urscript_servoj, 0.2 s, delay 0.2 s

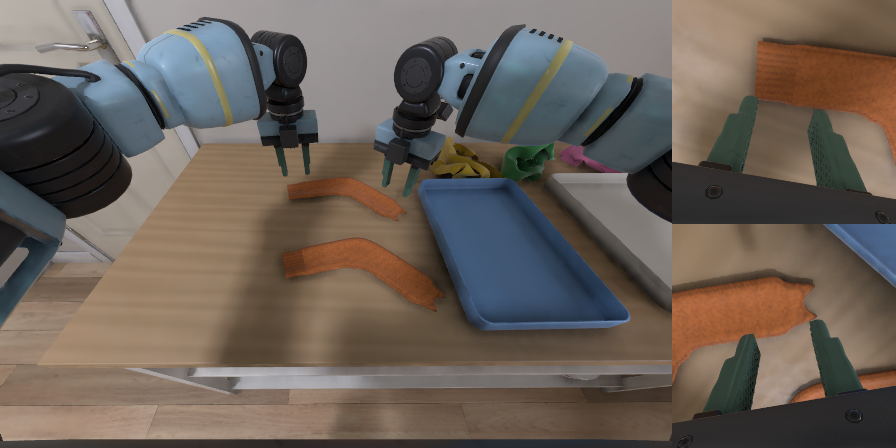R joints 136 23 -93 75 98 -93 92, 618 -130 839, 0 0 -100, -64 -76 0, 40. L joints 137 7 -100 46 104 -91 46, 678 92 838, -1 0 -100, 13 -99 0, 40. Torso joints 246. Base. Head 0 49. Camera 241 -1 1142, 66 0 -75, 0 -100 0
servoj([2.3708, 0.3964, -1.6303, 1.3085, 1.7123, -1.6150, 1.6109]) # right
rq_move(162) # right
servoj([2.3895, 0.1194, -1.7477, 0.8079, 1.8116, -1.5845, 0.8019]) # left
rq_move(162) # left
set_torso([0.246])
set_base([0.000, 0.000, 0.0000])
set_head([0.0000, 0.8481])

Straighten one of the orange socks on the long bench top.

servoj([2.3603, 0.3911, -1.6327, 1.2925, 1.7050, -1.6072, 1.6172]) # right
servoj([2.3737, 0.0753, -1.7467, 0.7378, 1.7993, -1.5775, 0.7819]) # left
set_base([0.000, 0.000, 0.0001])
set_head([-0.0011, 0.8484])
